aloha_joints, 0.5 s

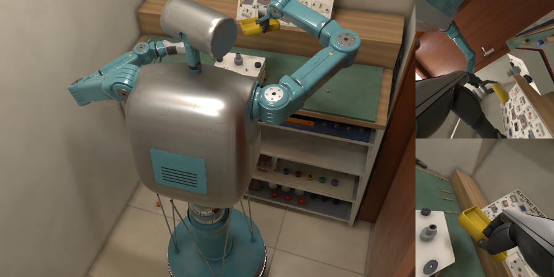R joints 108 38 -85 99 75 -59 33, 590 -87 1058, 12 9 -99, 82 55 15, 0, tips 16 42 123, 19 54 125, 4 53 125. L joints 21 63 -20 124 -33 23 24, 496 170 1036, 89 -44 -8, 41 88 -25, 96, tips 15 21 118, 21 -115 119, 4 -115 120. Torso joints 253. Base. Camera -765 -413 1984, 60 29 -74, 32 -94 -10
[0.365, 1.106, -0.354, 2.159, -0.575, 0.399, 0.418, 1.00, 0.015, 0.021, 0.118, 0.021, -0.115, 0.119, 0.004, -0.115, 0.120, 1.887, 0.661, -1.489, 1.730, 1.302, -1.025, 0.584, 0.00, 0.016, 0.042, 0.123, 0.019, 0.054, 0.125, 0.004, 0.053, 0.125, 0.253, 0.000, 0.000, 0.000]

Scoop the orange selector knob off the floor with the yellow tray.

[0.456, 0.896, -0.335, 1.961, -0.618, 0.727, 0.160, 1.00, 0.015, 0.021, 0.118, 0.021, -0.115, 0.119, 0.004, -0.115, 0.120, 1.889, 0.487, -1.500, 1.656, 1.296, -0.973, 0.568, 0.00, 0.017, 0.064, 0.113, 0.019, 0.034, 0.116, 0.005, 0.044, 0.119, 0.250, 0.000, 0.000, 0.000]
